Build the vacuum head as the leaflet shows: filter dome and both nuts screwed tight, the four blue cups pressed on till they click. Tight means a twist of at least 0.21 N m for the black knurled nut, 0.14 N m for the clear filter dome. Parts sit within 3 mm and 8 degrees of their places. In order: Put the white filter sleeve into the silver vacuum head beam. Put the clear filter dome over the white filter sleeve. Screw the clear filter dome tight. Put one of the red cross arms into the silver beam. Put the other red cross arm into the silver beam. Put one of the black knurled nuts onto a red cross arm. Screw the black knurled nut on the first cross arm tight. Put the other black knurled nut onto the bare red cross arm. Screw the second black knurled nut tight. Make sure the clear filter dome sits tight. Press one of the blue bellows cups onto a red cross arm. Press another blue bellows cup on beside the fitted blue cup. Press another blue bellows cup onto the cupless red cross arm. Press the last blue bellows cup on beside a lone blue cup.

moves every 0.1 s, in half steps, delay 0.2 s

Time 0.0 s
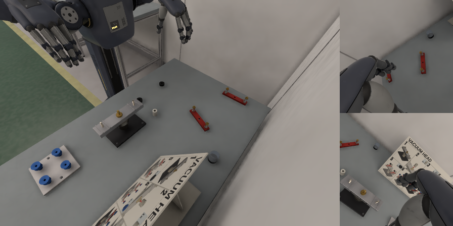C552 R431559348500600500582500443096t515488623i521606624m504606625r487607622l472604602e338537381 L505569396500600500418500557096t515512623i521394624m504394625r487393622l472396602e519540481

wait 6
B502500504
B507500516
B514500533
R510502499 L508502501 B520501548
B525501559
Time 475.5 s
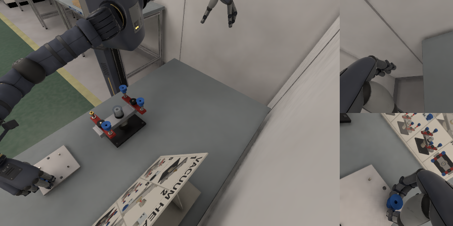C552 R402638285500600500594500467020t515529624i524564625m506563625r491541558l479540552e375592367 L553569429500600500403500523096t515512623i521394624m504394625r487393622l472396602e536540513

R502454500500494500500
R502444502500492500500r500501499l500501499
R504440504500492500500
R505440508500492500500
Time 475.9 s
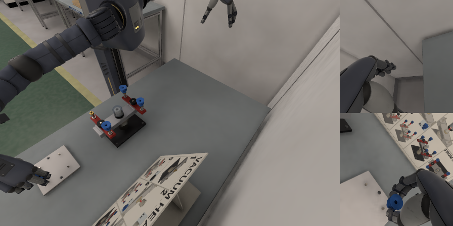C552 R402630285500600500596500471020t515529624i524564625m506563625r490541557l478541551e375589366 L553569429500600500403500523096t515512623i521394624m504394625r487393622l472396602e535540513

R513446519500488500500
R522454532500484500500
R525458538500484500500
R523458542500484500500
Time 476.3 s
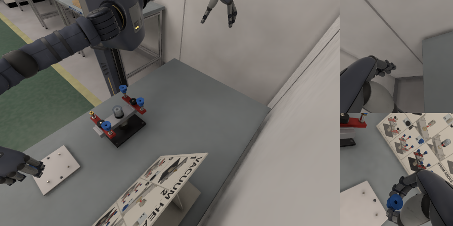C552 R405616289500600500598500480020t515529624i524564625m506563625r490542556l478542551e373583366 L553569429500600500403500523096t515512623i521394624m504394625r487393622l472396602e536540513

R521460544500482500500
R525462542502482500500
R529462540502482500500
R531464540500482500500
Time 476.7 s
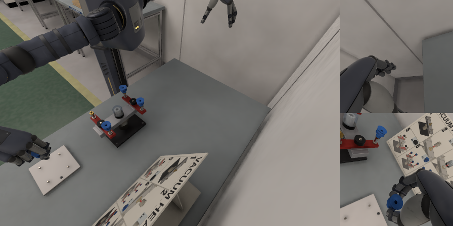C552 R411607298500600500600500493020t515529624i524564625m506563625r490542556l478542551e371582369 L553569429500600500403500523096t515512623i521394624m504394625r487393622l472396602e535540513

R529464542500482500500
R527464544502482500500
R528472548502480498500
R530484552500478498500
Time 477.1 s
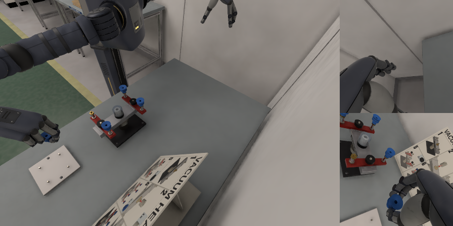C552 R417599307499600500600501507020t515529624i524564625m506563625r490542556l478542551e370580370 L553569429500600500403500523096t515512623i521394624m504394625r487393622l472396602e535540513

R530492554500476500500
R530494558502474500500
R530498558502472500500
R530500558502472500500
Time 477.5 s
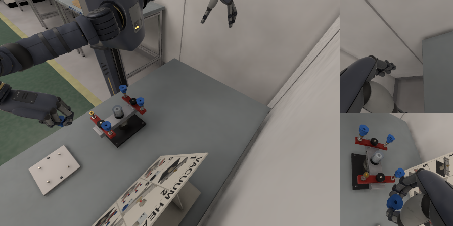C552 R424597319500600500597501525020t515529624i524564625m506563625r490542556l478542551e368581372 L553569429500600500403500523096t515512623i521394624m504394625r487393622l472396602e535540513

R528502558502474498500
R526502558500474498500
R520508550500478500500
R513516535502486500500
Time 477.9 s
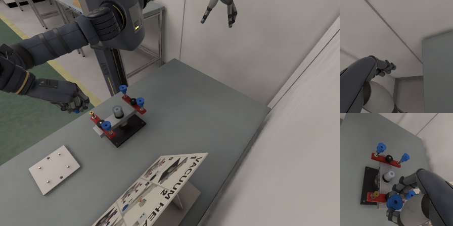C552 R430597332500600500590500545020t515529624i524564625m506563625r490542556l478542551e368583374 L553569429500600500403500523096t515512623i521394624m504394625r487393622l472396602e535540513

R510520521
R507518511500498500500
R504514504
R502506502
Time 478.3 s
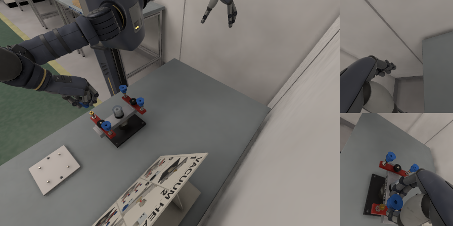C552 R433601338500600500586500550020t515529624i524564625m506563625r490542556l478542551e367585375 L553569429500600500403500523096t515512623i521394624m504394625r487393622l472396602e536540513

hold
hold
Rt502522493i498488496m499490496r500501500
R500502500t503525491i497486495m499488495
R500504498t503526491i497485495
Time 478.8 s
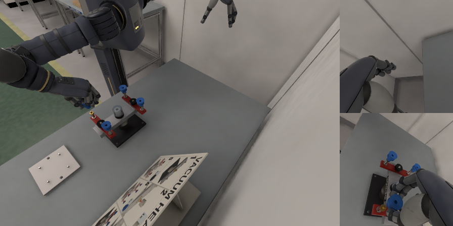C552 R433602338500600500586500550019t515529624i524564625m506563625r490542556l478542551e367585376 L553569429500600500403500523096t515512623i521394624m504394625r487393622l472396602e536540513

R500506498t503527490m500487495
R500506498
R500506498
R500506498
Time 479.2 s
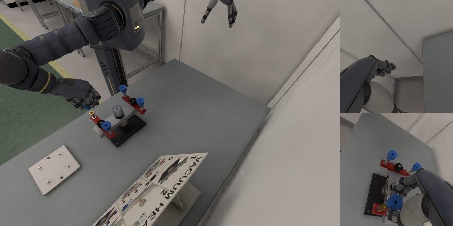C552 R433603337500600500586500550019t515529624i523564625m506562625r490543556l478542551e367585376 L553569429500600500403500523096t515512623i521394624m504394625r487393622l472396602e535540513

R500506500
R500506500
R500506500
R500504502
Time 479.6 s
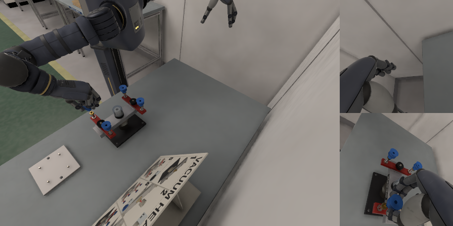C552 R433605337500600500586500550019t516529624i523564625m506562625r490543556l478542551e367586376 L553569429500600500403500523096t515512623i521394624m504394625r487393622l472396602e535540513

R500504502
R500504502
R500504502
hold
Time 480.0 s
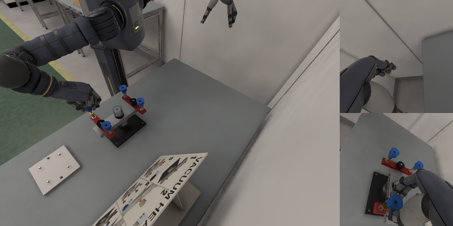C552 R433606337500600500586500550019t516529624i523564625m506562625r490543556l478542551e367586376 L553569429500600500403500523096t515512623i521394624m504394625r487393622l472396602e535540513

R500502500
hold
hold
R500502500
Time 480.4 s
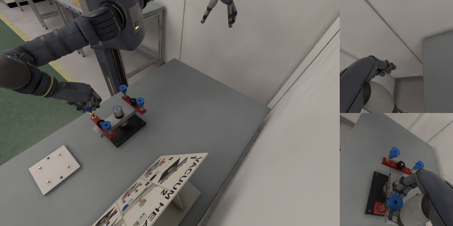C552 R433606337500600500586500550019t516529624i523564625m506562625r490543556l478542551e366586377 L553569429500600500403500523096t515512623i521394624m504394625r487393622l472396602e535540513

hold
hold
R498502500
Rt501527490
R500502502
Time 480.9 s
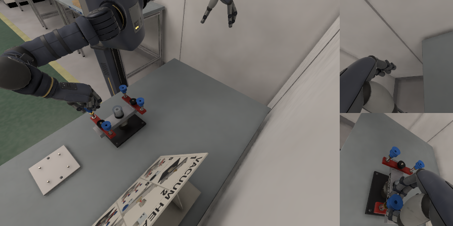C552 R433607337500600500586500550019t516529624i523564625m506562625r490543556l478542551e366586377 L553569429500600500403500523096t515512623i521394624m504394625r487393622l472396602e535540513

hold
hold
R502502500
hold
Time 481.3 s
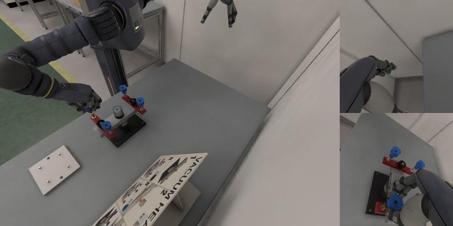C552 R433607337500600500586500550019t515529624i523564625m506563625r490543556l478542551e366587377 L553569429500600500403500523096t515512623i521394624m504394625r487393622l472396602e535540513

R502502500t502523492i498486496m500489495
R500502500t501518494i499489496m500491496r499500499
hold
R498502500t501519494
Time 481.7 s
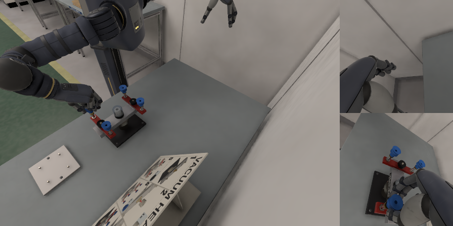C552 R433608337500600500586500550019t515529624i524564625m506563625r490543556l478542551e366587377 L553569429500600500403500523096t515512623i521394624m504394625r487393622l472396602e535540513

Ri498490497
R500504500
R500504502
hold
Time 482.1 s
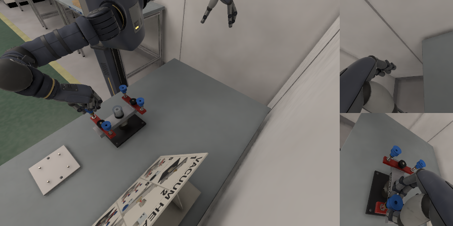C552 R433608337500600500586500550019t515529624i524563625m507562625r489543556l478542550e366587377 L553569429500600500403500523096t515512623i521394624m504394625r487393622l472396602e535540513

R500502500
hold
hold
hold
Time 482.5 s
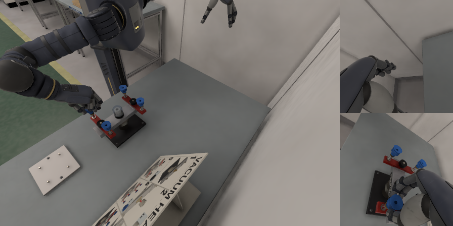C552 R433609337500600500586500550019t515528624i524563625m507562625r489543556l478542550e366587377 L553569429500600500403500523096t515512623i521394624m504394625r487393622l472396602e535540513

R500502500
R500508500
R500512500
R498514500t502521494i498489497
R498514500t503524492i498488496m499490496
Rt503527491i497487496m499489496
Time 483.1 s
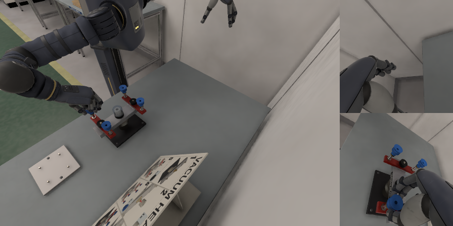C552 R433610338500600500586500550019t515528624i524563625m506562624r489543556l478542550e366587378 L553568429500600500403500523096t515512623i521394624m504394625r487393622l472396602e536540513

Rt504528490
R500514500
hold
R500514498
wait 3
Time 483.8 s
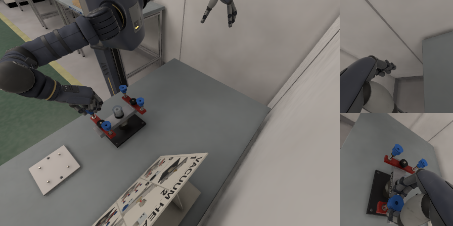C552 R433610338500600499586500550018t514529624i523562625m506561624r489543556l478542550e366588378 L553569429500600500403500523096t515512623i521394624m504394625r487393622l472396602e536540513

R500516498
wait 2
R500504500
R500506502
R500506502
R500500502
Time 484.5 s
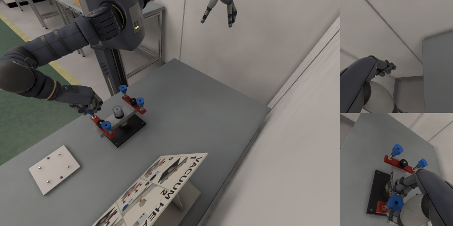C552 R433610338500600500586500550018t514529624i523563625m506562624r489543556l478542550e366587378 L553569429500600500403500523096t515512623i521394624m504394625r487393622l472396602e536540513

R500498502
R500496502
hold
Rm500488494
